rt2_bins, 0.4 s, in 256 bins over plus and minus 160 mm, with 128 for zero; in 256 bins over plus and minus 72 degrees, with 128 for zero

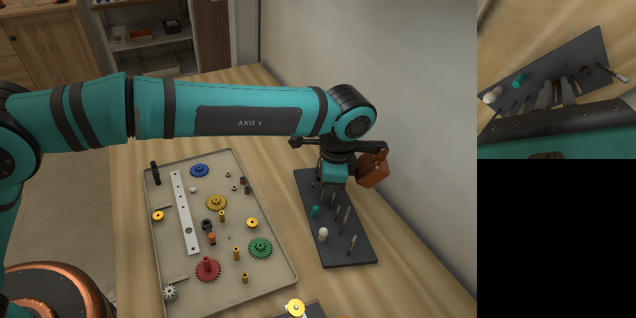R 935 60 830, 0 1 -100, 35 94 0, 18. Camera 674 -363 1381, 10 72 -69, 98 -18 -4

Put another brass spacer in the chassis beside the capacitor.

0 128 127 164 128 128 128 214
